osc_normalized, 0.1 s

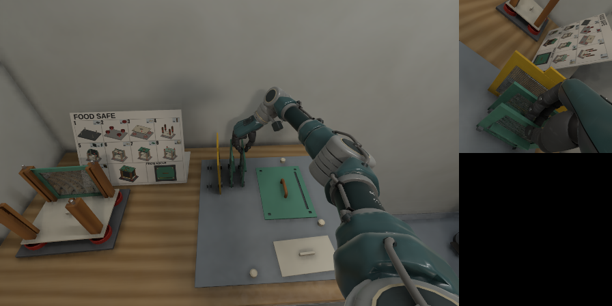R 635 -374 167, 0 0 -100, 43 90 0, 1, tips 15 39 124, 24 55 126, 6 55 125, -10 41 59, -21 40 53. Base. Head -28 44. Camera 128 -45 725, 64 -34 -69, -47 -88 0

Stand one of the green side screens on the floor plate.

[-0.004, 0.003, 0.014, 0.000, 0.000, 0.000, 0.99, 0.000, 0.000, 0.000, 0.000, 0.000, 0.000, 0.000, 0.000, 0.000, 0.000, 0.000, 0.000, 0.000, 0.000, 0.000, 0.000, 0.000, 0.000, 0.000, 0.000]
